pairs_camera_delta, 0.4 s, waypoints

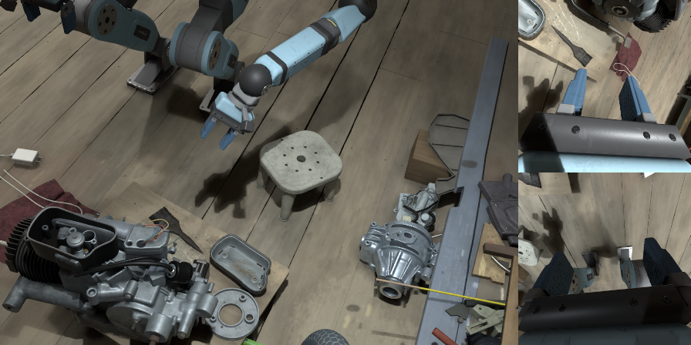R -504 -371 1359, -7 64 76, -92 -34 20, 94. L -109 -86 1369, -58 75 30, -80 -47 -37, 45. Camera 1451, 7 -64 -76

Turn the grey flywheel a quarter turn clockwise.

R: position x=-22 y=-12 z=+5 rotation rx=+0.1 ry=-0.1 rz=+0.1 | L: position x=-34 y=+61 z=+11 rotation rx=-5.1 ry=-12.6 rz=+1.7 grip=-13
